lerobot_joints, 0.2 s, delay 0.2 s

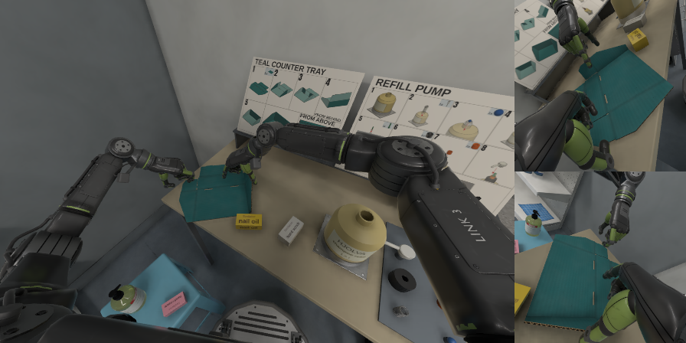R joints 91 3 -103 65 114 -46 -30, 510 136 881, 0 -1 -100, 11 99 -1, 72, tips 15 -13 123, 15 106 124, 7 43 74, -10 41 65, -21 40 59. L joints 32 51 -15 78 93 -85 -66, 489 358 835, 5 -11 -99, -37 92 -12, 29, tips 16 -17 107, 16 -77 107, 6 -44 74, -10 -40 67, -22 -39 60. Torso joints 370. Base. Head 8 45. Camera 104 14 1341, 70 10 -71, 14 -99 0
{"right_j1.pos": 91.2, "right_j2.pos": 2.8, "right_j3.pos": -102.6, "right_j4.pos": 65.5, "right_j5.pos": 114.3, "right_j6.pos": -45.7, "right_j7.pos": -30.4, "right_grip.pos": 75, "right_thumb_x.pos": 15.0, "right_thumb_y.pos": -12.7, "right_thumb_z.pos": 122.8, "right_index_x.pos": 15.1, "right_index_y.pos": 105.8, "right_index_z.pos": 123.5, "right_middle_x.pos": 6.6, "right_middle_y.pos": 43.1, "right_middle_z.pos": 74.0, "right_ring_x.pos": -10.0, "right_ring_y.pos": 40.6, "right_ring_z.pos": 65.2, "right_little_x.pos": -21.4, "right_little_y.pos": 39.9, "right_little_z.pos": 58.7, "left_j1.pos": 32.0, "left_j2.pos": 50.9, "left_j3.pos": -14.8, "left_j4.pos": 77.7, "left_j5.pos": 92.7, "left_j6.pos": -84.7, "left_j7.pos": -65.8, "left_grip.pos": 30, "left_thumb_x.pos": 16.2, "left_thumb_y.pos": -16.6, "left_thumb_z.pos": 107.1, "left_index_x.pos": 16.0, "left_index_y.pos": -77.4, "left_index_z.pos": 107.3, "left_middle_x.pos": 6.1, "left_middle_y.pos": -43.5, "left_middle_z.pos": 74.5, "left_ring_x.pos": -9.7, "left_ring_y.pos": -40.3, "left_ring_z.pos": 66.5, "left_little_x.pos": -21.6, "left_little_y.pos": -39.0, "left_little_z.pos": 59.8, "t1.pos": 370.3, "forward.pos": 0.0, "left.pos": 0.0, "turn_left.pos": 0.0, "pan.pos": 7.9, "tilt.pos": 45.1}

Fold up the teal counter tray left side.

{"right_j1.pos": 98.0, "right_j2.pos": 0.2, "right_j3.pos": -113.5, "right_j4.pos": 73.2, "right_j5.pos": 102.9, "right_j6.pos": -33.2, "right_j7.pos": 3.3, "right_grip.pos": 75, "right_thumb_x.pos": 14.9, "right_thumb_y.pos": -11.7, "right_thumb_z.pos": 122.8, "right_index_x.pos": 15.0, "right_index_y.pos": 106.0, "right_index_z.pos": 123.5, "right_middle_x.pos": 6.6, "right_middle_y.pos": 43.1, "right_middle_z.pos": 74.1, "right_ring_x.pos": -10.0, "right_ring_y.pos": 40.7, "right_ring_z.pos": 65.0, "right_little_x.pos": -21.4, "right_little_y.pos": 38.9, "right_little_z.pos": 59.7, "left_j1.pos": 32.0, "left_j2.pos": 50.8, "left_j3.pos": -14.9, "left_j4.pos": 77.6, "left_j5.pos": 92.7, "left_j6.pos": -84.6, "left_j7.pos": -65.9, "left_grip.pos": 30, "left_thumb_x.pos": 16.0, "left_thumb_y.pos": -16.3, "left_thumb_z.pos": 107.0, "left_index_x.pos": 15.6, "left_index_y.pos": -77.5, "left_index_z.pos": 107.3, "left_middle_x.pos": 6.1, "left_middle_y.pos": -43.5, "left_middle_z.pos": 74.6, "left_ring_x.pos": -9.7, "left_ring_y.pos": -40.4, "left_ring_z.pos": 66.6, "left_little_x.pos": -21.5, "left_little_y.pos": -39.1, "left_little_z.pos": 59.8, "t1.pos": 371.3, "forward.pos": 0.0, "left.pos": 0.0, "turn_left.pos": 0.0, "pan.pos": 7.8, "tilt.pos": 45.0}
